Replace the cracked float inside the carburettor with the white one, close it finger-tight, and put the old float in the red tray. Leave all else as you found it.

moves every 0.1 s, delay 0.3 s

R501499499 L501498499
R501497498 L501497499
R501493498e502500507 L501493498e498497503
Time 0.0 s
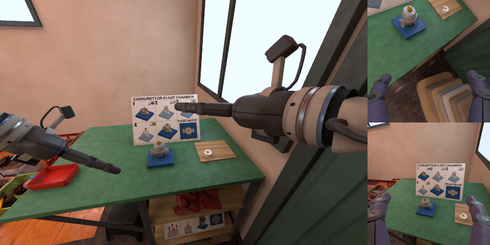C528 R515524313454527585589516543126t500426646i500574647e598486247 L445561306544583534585473455126t500575646i500426647e375499239 E512529

R501487498e502497512 L500487498e496493504
R501482498e502492512 L500482499e496486505
R500477498e501489511 L501477499e498482504
R500474499e501488508 L501474498e499480502
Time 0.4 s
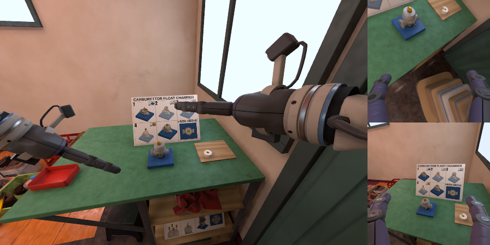C528 R515523313454527585589516543126t500426646i500574647e599488249 L445560306544583534585473455126t500575646i500426647e374500240 E512529

R501475499e501487506 L501475498e499481501
R501477498e501486505 L501477499e499481502
R501479499e501486505 L501479499e500480502
R501481499e500486505 L501481499e499481502
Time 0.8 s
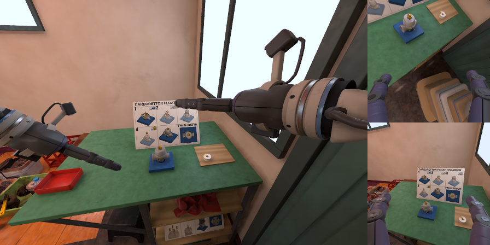C528 R516522315454527585589516543126t500426646i500574647e600491254 L445559308544583534585473455126t500575646i500426647e374501242 E512529

R501480499e500485505 L501479499e499480502
R501478498e500485505 L501478499e499480502
R501479498e500485504 L501479499e499480502
R501479499e500484504 L501478499e500480501
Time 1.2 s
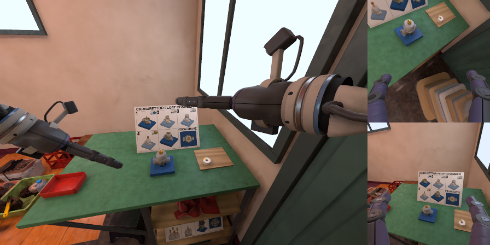C528 R516522316454527585589516543126t500426646i500574647e600494256 L445559309544583534585473455126t500575646i500426647e374501244 E512529

R501480499e500485504 L500479498e500480501
R501479498e500485504 L500479498e499481502
R501479498e500485504 L501479499e500480502
R501481499e500486504 L501481499e500480502
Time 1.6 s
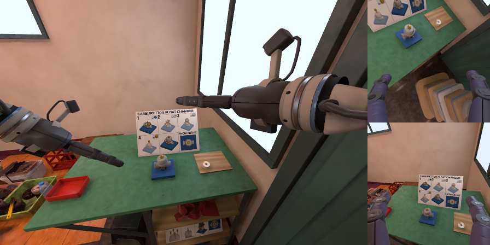C528 R516522317454527585589516543126t500426646i500574647e601495259 L446559310544583534585473455126t500575646i500426647e374501245 E512529

R501480499e500485504 L501480499e500481502
R501479498e500485504 L501479498e500481502
R501479498e500485505 L501479498e500480502
R501480499e500486505 L501479498e500480502
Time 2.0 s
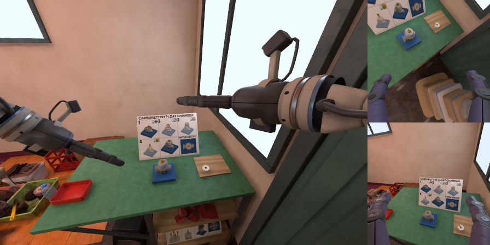C528 R516522317454527585589516543126t500426646i500574647e601497261 L446559311544583534585473455126t500575646i500426647e374501246 E512529

R501480499e499486506 L501480499e500481503
R501483498e499487507 L501483499e499482504
R501489498e499491507 L501488498e498486504
R501494499e499498506 L501493498e499493503
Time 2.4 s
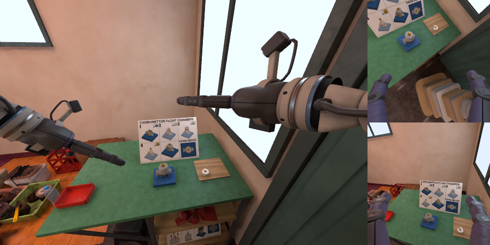C528 R516522318454527585589516543126t500426646i500574647e600499263 L446559311544583534585473455126t500575646i500426647e373502247 E512529

Re499502504
L501498499
hold
hold
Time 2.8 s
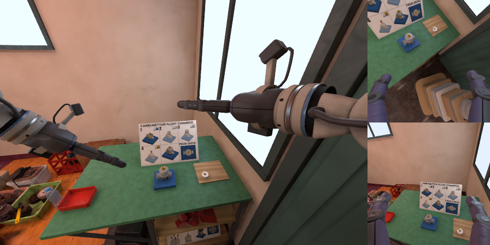C528 R516524318454527585589516543126t500426646i500574647e600502266 L446561311544583534585473455126t500575646i500426647e373503248 E512529

hold
B500501496
B501503486
B503505474
B504508462
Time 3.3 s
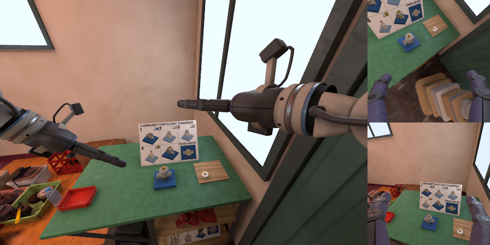C528 R516524318454527585589516543126t500426646i500574647e600502266 L446561311544583534585473455126t500575646i500426647e373503248 E512529

B505511451
B507513442
B508514435
B508515428
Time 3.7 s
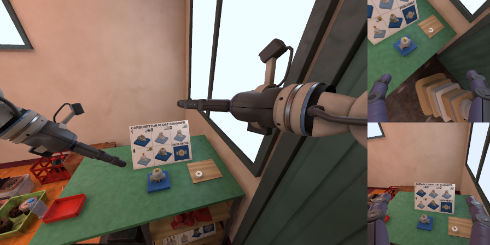C528 R516524318454527585589516543126t500426646i500574647e600502266 L446561312544583534585473455126t500575646i500426647e373502249 E512529

B508515426
B509516423
B509516424
B508515429
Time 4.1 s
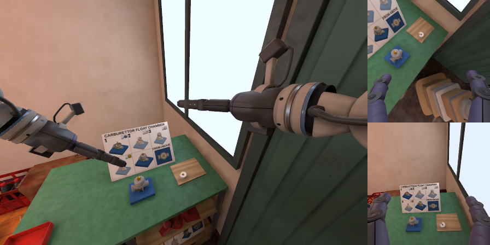C528 R516524318454527585589516543126t500426646i500574647e600502268 L446561311544583534585473455126t500575646i500426647e373502244 E512529

B507514433
B507512441
B506510450
B504508460
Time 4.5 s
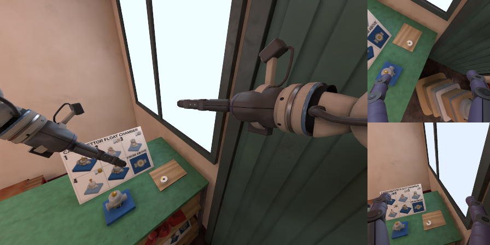C528 R517524318454527585589516543126t500426646i500574647e600502267 L446561311544583534585473455126t500575646i500426647e373502245 E512529

B503506472
B502504484
hold
hold
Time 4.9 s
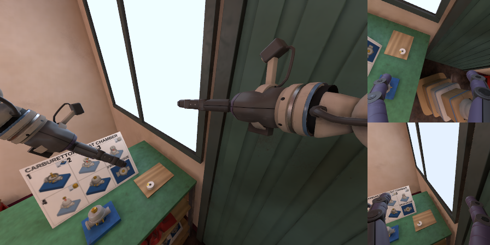C528 R517524318454527585589516543126t500426646i500574647e600501265 L446561311544583534585473455126t500575646i500426647e373502248 E512529

hold
hold
hold
E507503
